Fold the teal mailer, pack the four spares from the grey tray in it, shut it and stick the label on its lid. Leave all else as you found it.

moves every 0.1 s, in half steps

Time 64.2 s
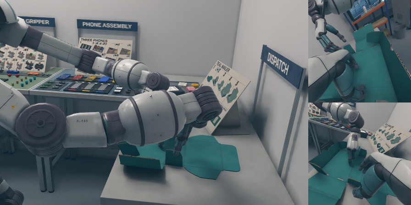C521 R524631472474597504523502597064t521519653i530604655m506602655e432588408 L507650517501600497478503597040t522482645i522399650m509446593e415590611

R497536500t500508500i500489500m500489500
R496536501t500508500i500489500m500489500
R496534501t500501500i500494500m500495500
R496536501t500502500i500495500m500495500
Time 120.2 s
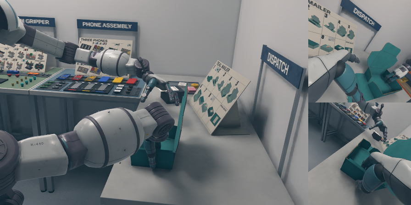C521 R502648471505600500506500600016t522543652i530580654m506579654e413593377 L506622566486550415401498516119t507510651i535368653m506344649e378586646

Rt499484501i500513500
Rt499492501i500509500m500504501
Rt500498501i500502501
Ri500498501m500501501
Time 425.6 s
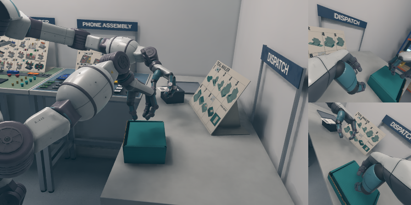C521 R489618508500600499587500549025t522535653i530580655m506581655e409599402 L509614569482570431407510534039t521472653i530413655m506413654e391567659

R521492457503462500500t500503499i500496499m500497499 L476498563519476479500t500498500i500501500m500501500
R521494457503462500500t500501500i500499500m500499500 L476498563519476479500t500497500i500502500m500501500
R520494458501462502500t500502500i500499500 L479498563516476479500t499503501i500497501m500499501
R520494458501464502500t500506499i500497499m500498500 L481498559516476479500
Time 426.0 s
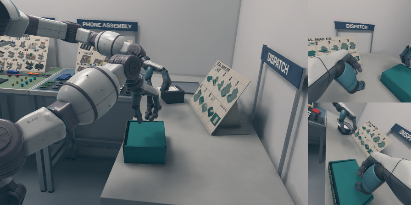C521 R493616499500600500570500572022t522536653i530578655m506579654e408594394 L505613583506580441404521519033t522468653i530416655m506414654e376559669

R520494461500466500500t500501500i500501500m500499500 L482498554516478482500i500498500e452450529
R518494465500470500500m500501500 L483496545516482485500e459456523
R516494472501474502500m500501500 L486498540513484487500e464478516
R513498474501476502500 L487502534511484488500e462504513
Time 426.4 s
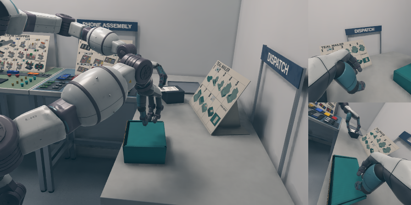C521 R496615492500600500552500586021t522538653i530579654m506579654e408590392 L503613594524584452406532508036t521470653i530414655m506413655e367551674

R513496474500476500500 L486502537513484487500e458518511
R514494473500476500500 L487500541511484486500e459514510
R516494472500474500500 L487500544513484484500
R514498470498472501500 L484500544513482484500
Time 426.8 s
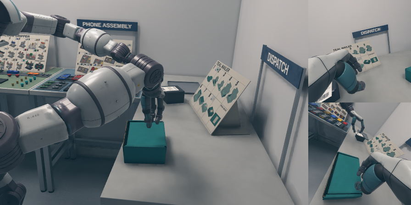C521 R499614487501600501537499593021t522537653i530579655m506579654e409587391 L501613601537585461408540501036t521470653i530414655m506413655e358553677

R515496467498472501500 L482502548515480483500
R516494466498470501500 L482502551516478482500
R519494464498466501500 L482500554518478480500
R521496465500466500500 L481500559519476479500
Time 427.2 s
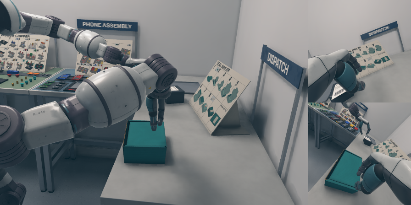C521 R503613479500600500512500599021t522537653i530579655m506579654e413584393 L497613614554582479416553491036t521470653i530414655m506413655e349554679

R514498479500480500500 L480500560519474479500
R504498492498494501500 L480502560518474478500
L482504561518474478500
R500500500 L486508563519474479500
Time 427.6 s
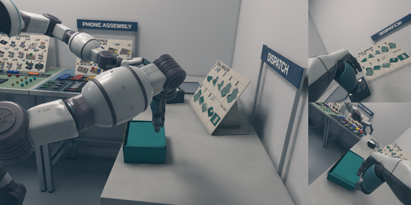C521 R504612476500600500503500600021t522537653i530579655m506579654e414583395 L493612628568573501428568485036t521470653i530414655m506413655e344553680

L496516565519474479500
L513528564518476480500
L543548553513484487500
L560554536508492494500
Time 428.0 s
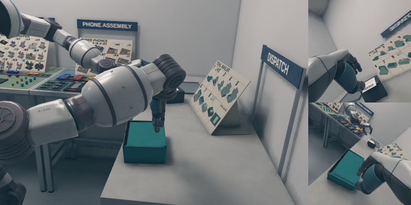C521 R504612476500600500503500600021t522537653i530579655m506579654e415583395 L495615640576563518439578483036t521470653i530414655m506413655e346562678

L542538517
L517514505
hold
hold
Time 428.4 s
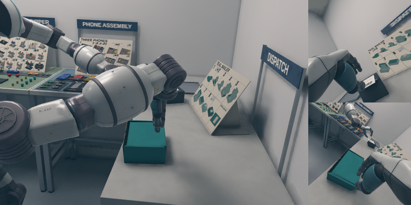C521 R505612476500600500503500600021t522537653i530579655m506579654e415583395 L502621644576561521441579483036t521470653i530414655m506413655e349569676

hold
hold
hold
L501502502
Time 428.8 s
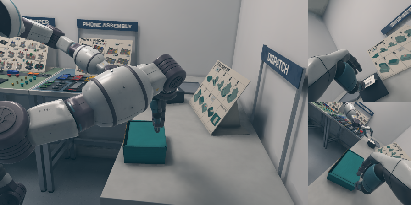C521 R505612476500600500503500600021t522537653i530579655m506579654e415583395 L502622644576561521441579483036t521470653i530414655m506413655e349569676

hold
hold
hold
L500506500
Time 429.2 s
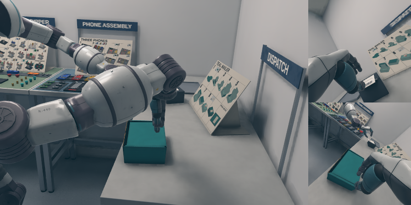C521 R504612476500600500503500600021t522537653i530579655m506579654e415583395 L502622644576561521441579483036t521470653i530414655m506413655e349569675

L502528499
L504552499
L510558502e513540484
L518548506e516534485
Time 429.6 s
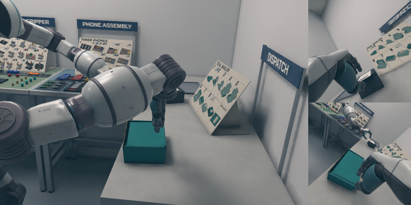C521 R504612476500600500503500600021t522537653i530579655m506579654e415583395 L503631644576561521441579483036t521470653i530414655m506413655e350575673

L526530507e519528485
L533512509e520522486
L533504509
L530500509
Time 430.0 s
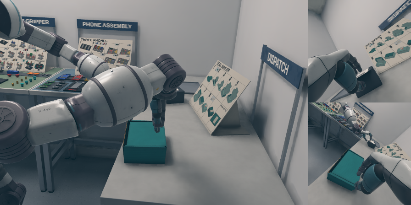C521 R504612476500600500503500600021t522537653i530579655m506579654e415583395 L509635646576561521441579483036t521470653i530414655m506413655e354580670

hold
L505500503
hold
hold
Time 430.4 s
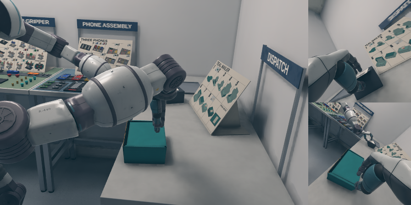C521 R504612476500600500503500600021t522537653i530579655m506579654e415583395 L512635647576561521441579483036t521470653i530414655m506413655e355581669

hold
hold
L499498498
hold
hold
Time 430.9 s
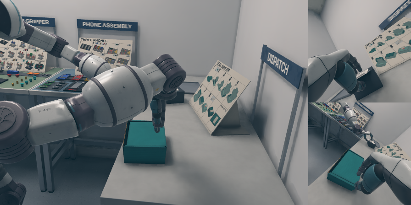C521 R504612476500600500503500600021t522537653i530579655m506579654e415583395 L512634646576561521441579483036t521470653i530414655m506413655e355581670

hold
Lt500498500i500502500m500502500
Lt500494500i500505500m500506500
hold
Lt500495500i500505500m500506500
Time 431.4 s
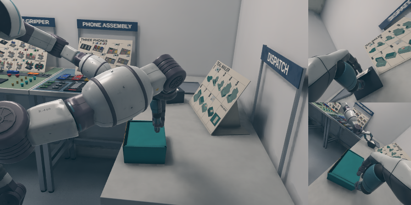C521 R504612476500600500503500600021t522537653i530579655m506579654e415583395 L512634646576561521441579483027t521466653i530418655m506418655e355581670

Lt500496500i500505500m500506500
Lt500496500i500505500m500506500
Lt500496500i500505500m500506500
Lt500496500i500505500m500506500
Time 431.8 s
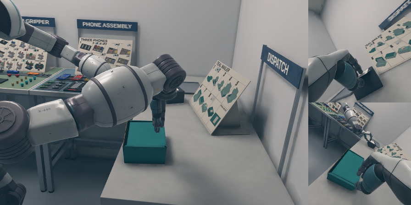C521 R504612476500600500503500600021t522537653i530579655m506579654e415583395 L512634646576561521441579483016t521461653i530424655m506426655e355581670

Lt500496500i500505500m500506500
Lt500495500i500505500m500501499
Lt500495500i500505500
Lt500495500i500506500
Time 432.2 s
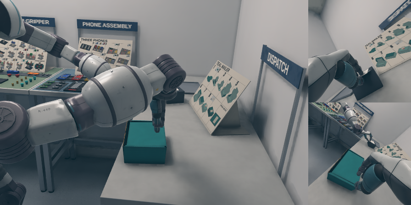C521 R504612476500600500503500600021t522537653i530579655m506579654e415583395 L512634646576561521441579483007t522456654i530429655m506428655e355581670

Lt500497499i500503499m500504499
Lt501490496i499507496m500506498
Lt502484494i499511495m500507498
Lt501485494
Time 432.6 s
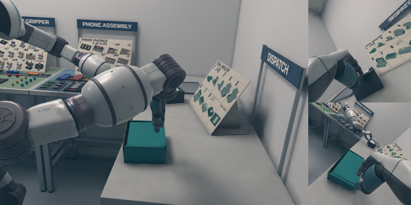C521 R504612476500600500503500600021t522537653i530579655m506579654e415583395 L512633646576561522442579483000t522451652i529431654m506429654e355581670

Lt501488496i500511496m500507497
Lt501490497
Lm501507497
hold
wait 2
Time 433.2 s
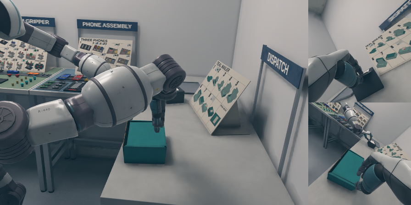C521 R504612476500600500503500600021t522537653i530579655m506579654e415583395 L512633646577561522442580483000t522450652i530431654m506430654e355581670

L500506500
L498492501
L497476500
L494456499i499513496m500508497
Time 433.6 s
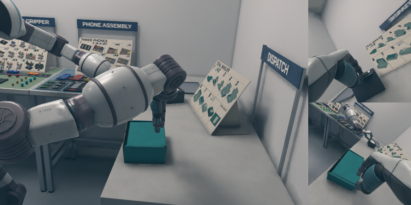C521 R505613476500600500503500600021t522537653i530579655m506579654e415583395 L512631647576561522441579483000t522449652i530433654m506432654e355580670

L492438496
L497418497
L504410492t501489496i500509496m500504498e498450517
L503416466
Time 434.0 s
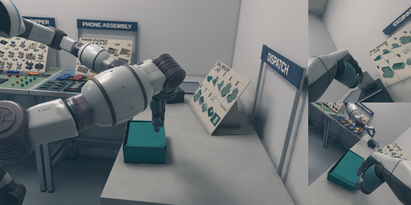C521 R504612476500600500503500600021t522537653i530579655m506579654e415583395 L512613645576561522441579483000t522450652i529435654m506434653e353571674

L500434433500504500500
L492462408500506500500
L488482399500506500500
L487498395500506500500e524528485
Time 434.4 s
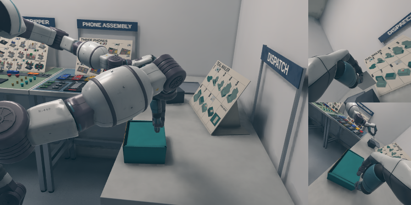C521 R504612476500600500503500600021t522537653i530579655m506579654e415583395 L509606625577561519440579485000t522450652i530435654m506434653e356571673

L487500392500506500500e529532482
L487500392500506500500e529538479
L485500393500506500500e528542474
L487500395500506500500e531544472
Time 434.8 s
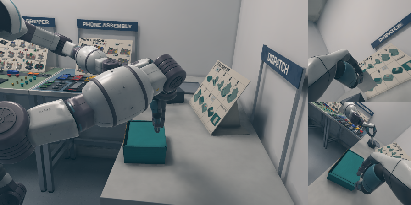C521 R504612476500600500503500600021t522537653i530579655m506579654e415583395 L506605602577561516440579488000t522450652i530435654m506434653e362579669

L487498395500506500500e533544468
L485502393498506501500e535546464
L484498392500506500500e538548461
L483500393500506500500e538548458
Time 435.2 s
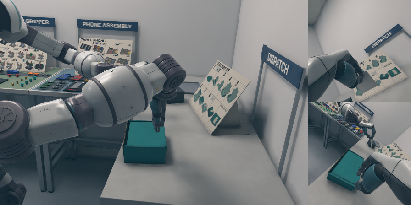C521 R504612476500600500503500600021t522537653i530579655m506579654e415583395 L503605582578561513439579490000t522450652i530435654m506434653e370589661

L484500395500506500500e539550453
L488494394500506500500e542548447
L488502391500506500500e546548442
L488502391500506500500e545548438
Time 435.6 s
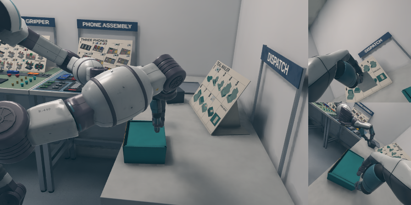C521 R504612476500600500503500600021t522537653i530579655m506579654e415583395 L500605559578562509439579493000t522450652i530435654m506434653e379599650

L488498394500506500500e543546436
L488502396500506500500e539542434
L485502396500508500500e538540433
L483498397500508500500e537536431
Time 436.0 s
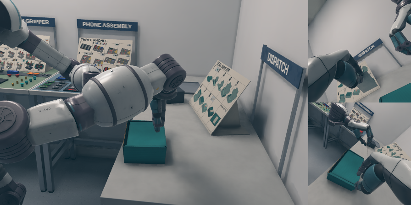C521 R504612476500600500503500600021t522537653i530579655m506579654e415583395 L497605533579562505439579496000t522450652i530435654m506434653e387609635

L485496399500506500500e537534428
L488496399499506498500e539532424
L488500396500506500500e536530421
L487504395500506500500e534528418
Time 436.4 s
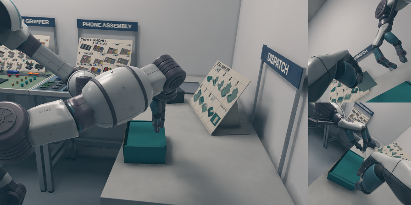C521 R504613476500600500503500600021t522537653i530579655m506579654e415583395 L494605511579561502439579499000t522450652i530435654m506434653e395616619

L489496404500506500500e531522424
L490502441e516514453
L496502480e505504483
hold
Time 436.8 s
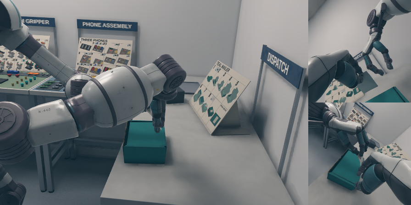C521 R504612475500600500503500600021t522537653i530579655m506579654e415583395 L492605500579561501439579500000t522450652i530435654m506434653e400619608

hold
hold
Lt500490496m500505497
hold
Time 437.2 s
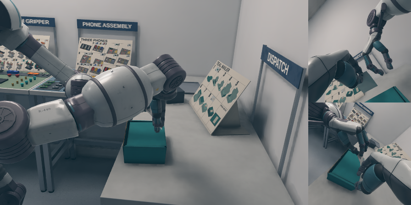C521 R504612476500600500503500600021t522537653i530579655m506579654e415583395 L492605500579562501438579500000t522450652i530435654m506434653e399619608

L500500497
hold
L500500500
hold
hold
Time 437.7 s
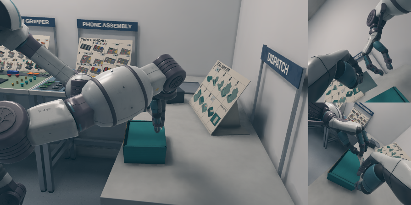C521 R504612476500600500503500600021t522537653i530579655m506579654e415583395 L492605500579562501438579500000t521451652i530435653m505434653e399619608

L498526501
L497552500e480516504
L493562501e478518505
L488552502e480516504
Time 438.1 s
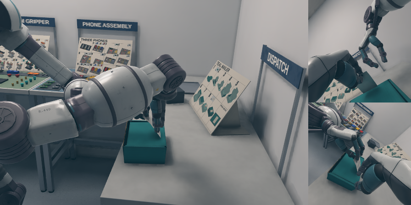C521 R504612476500600500503500600021t522537653i530579655m506579654e415583395 L491615500579562501438579500000t521451652i530435653m505434653e396622609

L482540500e480514504
L479528499e483512501
L479524499e484510503
R499504506 L480528501e484510503
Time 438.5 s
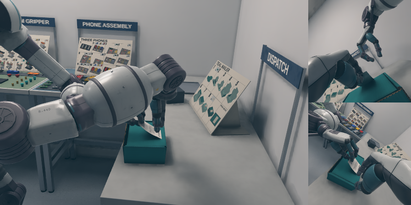C521 R504612476500600500503500600021t522537653i530579655m506579654e415583395 L487620500579562500438579500000t521451652i530435653m505434653e392625609

R500518538 L486526501e486508501
R501534574 L487526500e487508500
R499542594 L489528499e487508500
R496542593 L490524500e490508500
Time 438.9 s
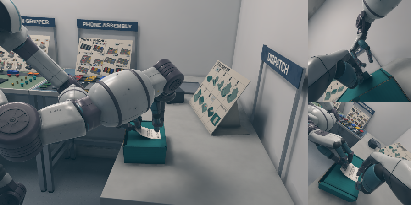C521 R504619491499600500503500600021t522537653i530579655m506579654e417586402 L484627500579562501438579500000t521451652i530435653m505434653e389626610

R496544578 L494512499e494504499
R496552555 Le497502500
R499544527
R497540505
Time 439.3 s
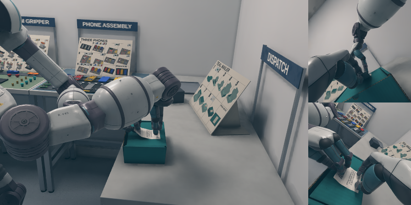C521 R504629501500600500503500600021t522537653i530579655m506579654e419591410 L484628500579562501438579500000t521451652i530435653m505434653e388627610

R496532498
R497522500
R499518498
hold
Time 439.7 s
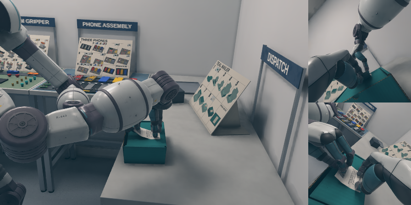C521 R503631501500600500503500600021t521537653i530579654m506579654e418592410 L483628500579561501439579500000t521451652i530435654m505434653e388627610

hold
Rt500499501
Rm500501501
hold
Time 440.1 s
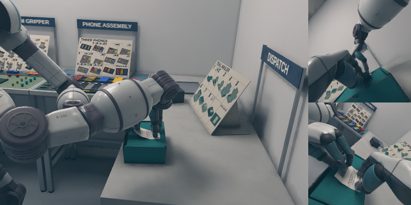C521 R503631501500600500503500600021t521538653i530579654m506579654e418592410 L483628500579562501438579500000t521451652i530435654m505434653e388627610

Lt500492498i500506498m501503499
Rt500498500 Lt500497499i500502499m500501499
L503500500t500501500i500499500m500499500
hold
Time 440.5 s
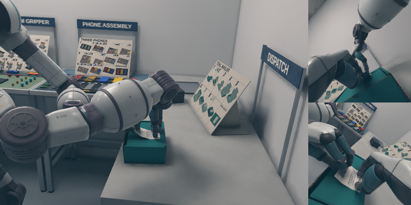C521 R503631501500600500503500600021t521537653i530579654m506579654e418592410 L483628500579562500438579500000t521452652i530433654m505434653e388627610

Lt500501500i500499500m500499500
Ri500501501m500502501 Lt500501500i500499500m500499500
Lt500503500i500497500m500497500
Lt500509500i500492500m500491500
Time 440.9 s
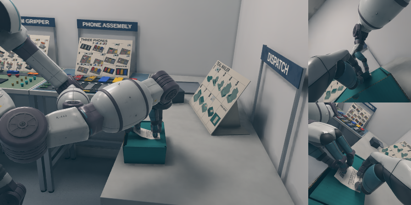C521 R503631501500600500503500600021t521537653i530578655m506579654e418592410 L483628500579562501438579500003t521454652i530431654m506431653e388627610

Lt500513501i500490501m500490501
Rm500502501 Lt500513501i500492501m500492502
Rt500498501 Lt500510501
Ri501502500 Li500498500
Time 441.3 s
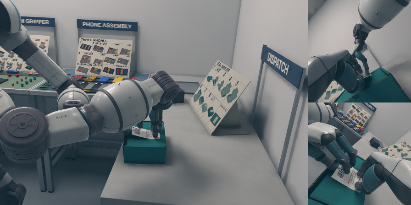C521 R503631501500600500503500600021t521537653i530579655m506579654e418592410 L484628500579561501439579500025t522467653i530422655m505422655e388627610

hold
Rm500502501 Lm500499500
L499502498t499503501
Ri499501500m500503501 L492502499t499502501
L483504501
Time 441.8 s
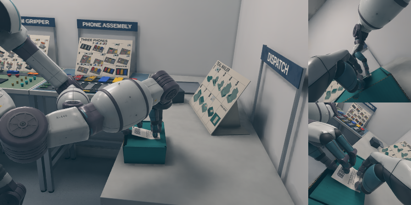C521 R503631501500600500503500600022t522537653i530580655m506579654e418592410 L483628500579561501439579500025t522466653i530421654m505421655e388627610

L476504499t499502500
L470502498t498503500
Rm499502501 L463502499e488506504
Rt499497501 L457498504t499501501e483504511
